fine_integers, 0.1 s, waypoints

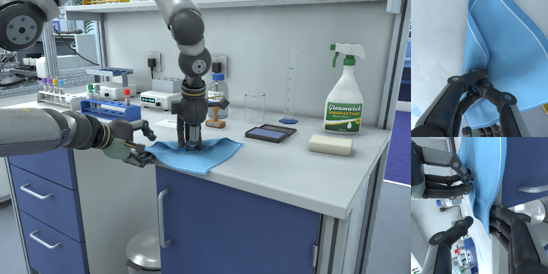R 260 444 887, 0 91 -41, 0 -41 -91, 23, tips 0 -21 145, 23 20 146, 0 20 146, -23 20 146. L 333 526 878, -20 17 -97, 73 -63 -26, 0, tips 0 0 143, 23 7 143, 0 -14 150, -23 4 144. Camera 847 -145 1176, -54 78 -31, 82 57 0
25976,44385,88746,-19911,27,38,2331,0,-2078,14489,2303,2028,14623,0,2023,14622,-2303,2023,14622,33278,52643,87760,-26370,-12055,1687,0,0,-17,14312,2303,694,14347,0,-1420,14972,-2303,359,14402

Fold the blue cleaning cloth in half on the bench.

26002,44394,88311,-19918,23,39,1259,0,-1441,14488,2303,1513,14623,0,1507,14622,-2303,1507,14622,33218,52581,87542,-26356,-12075,1701,0,0,-908,13906,2303,683,14370,0,291,14368,-2303,375,14399
